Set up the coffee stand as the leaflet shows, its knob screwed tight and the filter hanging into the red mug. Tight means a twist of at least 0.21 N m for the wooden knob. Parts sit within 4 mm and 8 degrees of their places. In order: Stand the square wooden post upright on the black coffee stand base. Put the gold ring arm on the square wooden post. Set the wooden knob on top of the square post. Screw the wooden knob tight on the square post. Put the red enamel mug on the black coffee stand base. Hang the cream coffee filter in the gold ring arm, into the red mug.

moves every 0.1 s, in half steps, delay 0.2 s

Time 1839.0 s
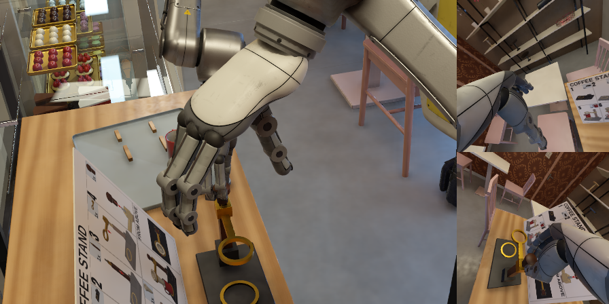C536 R483680471500600500473500404022t515531633i525569634m506569635r489543566e485583568 L491603375500600500583500556104t509510633i525388635m507387635r489387631e575600347

Rt501514497i499494499r500501497
Rt500507498i500497499m500496499r500500499
Rt500500499i500500499m501500500r500499502
Ri500501500m500501500
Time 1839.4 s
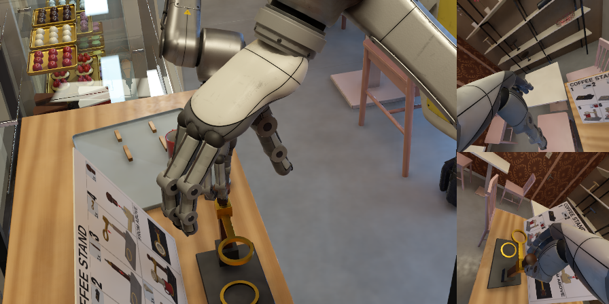C536 R483680471500600500473500404022t515531634i525569635m506569635r489544563e485583568 L491603375500600500583500556104t509510633i525388635m507387635r489387631e575600347

Rt500499500
Ri500501500m499501500
Rt500499500i500501500m500502500
Rt500498500i500503500m500503500
hold
Rm500503500r500500501
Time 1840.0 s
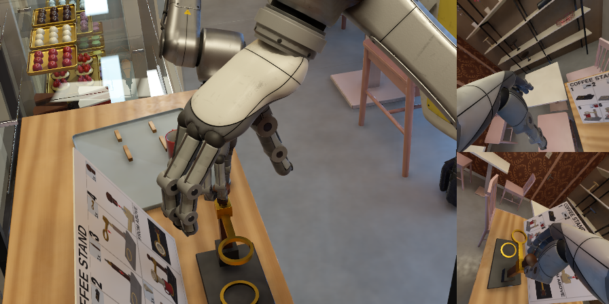C536 R483680471500600500473500404027t515528633i525571634m506572635r489543565e485583568 L491603374500600500583500556104t509510633i525388635m507387635r489387631e575600347

Rt500499500i500502500m500503500r500500504
Rt500498500i500502500r500500505
Rt500498501i500502501
Ri500502501m501501500r500500503
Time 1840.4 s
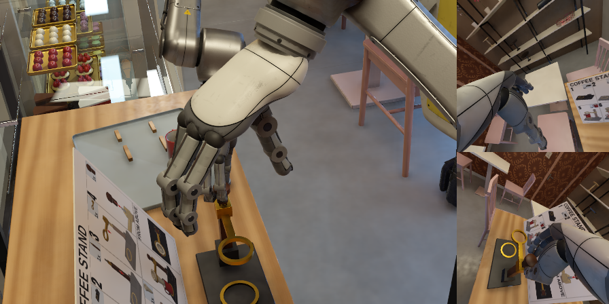C536 R483680471500600500473500404033t515526633i525575635m506576635r489543568e485583568 L491603374500600500583500556104t509510633i525388635m507387635r489387631e575600347

hold
Rt500503500i500497500m500497500
Rt501506500i500494500m500495500
hold
Rt501505500i500495500m500496500
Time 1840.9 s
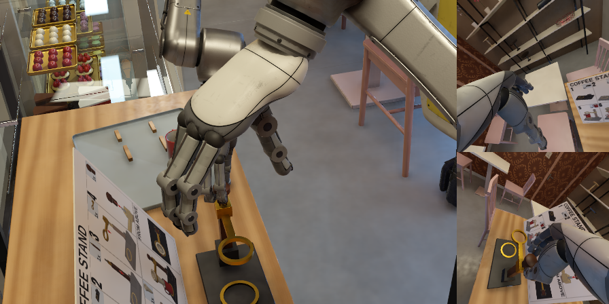C536 R483680471500600500473500404030t515527634i526574636m507574635r489543571e485583568 L491603374500600500583500556104t509510633i525388635m507387635r489387631e575600347

Rt500502499i500499499m500500499
Rt501510497i499496498m500497498r500501498
Rt502519494i499492497m500493497r500500497
Rt502523493i499490497m499491497r500500497
Rt502521493r500500497
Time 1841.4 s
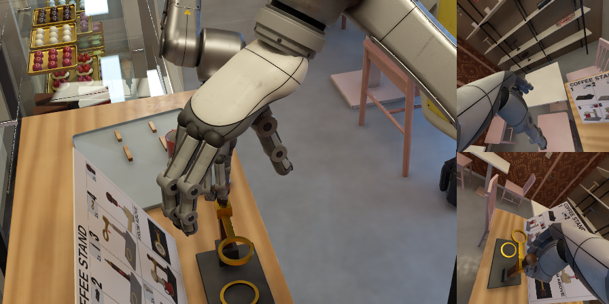C536 R483680471500600500473500404024t515531634i525570635m507571634r489544570e485583568 L491603375500600500583500556104t509510633i525388635m507387635r489387631e575600347

Rt502521493i498489497m500491497r500500497
Rt501521493m500491497r500500497
Rt501521493r500500497
Rt501521493r500501497
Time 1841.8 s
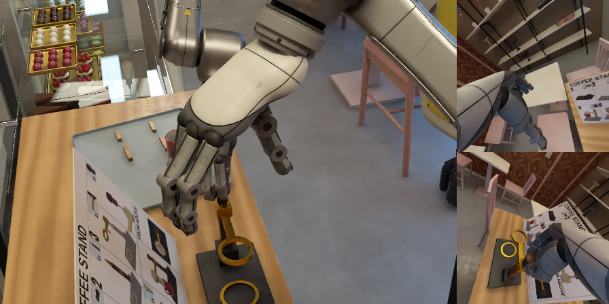C536 R483680471500600500473500404021t516532633i526569635m506570634r489544566e485583568 L491603375500600500583500556104t509510633i525388635m507387635r489387631e575600347

Rt501511497i499495499m500496499r500500499
Rt500501500i501500500m501500500r500500502
Rt500499500i500501500m500501500
hold
Rt500500499i499501500m500501500
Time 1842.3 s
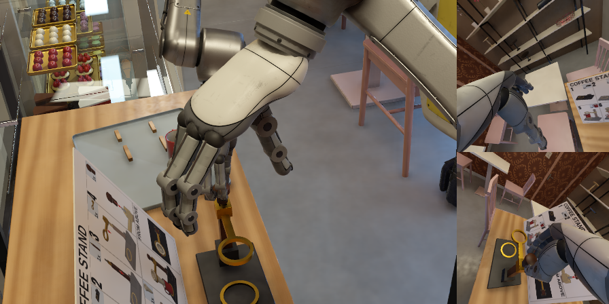C536 R483680471500600500473500404024t515531634i526570635m507570634r489544565e485583568 L491603375500600500583500556104t509510633i525388635m507387635r489387631e575600347

Ri500502500m500502500
Rt500497500i500504500m500505500
Rm500504500
Ri500502500m500501500
Rt500498500i500501500m501500500r500500502
Ri500501500m500501500r500499504
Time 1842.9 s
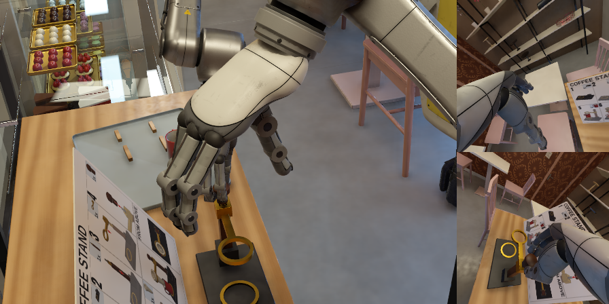C536 R483680471500600500473500404031t515527634i526574635m506575634r489544566e485583568 L491603374500600500583500556104t509510633i525388635m507387635r489387631e575600347

Ri500502500
Rm500501501r500500503
Rm500501501
Rt500502501i500497501m500498501r500500502
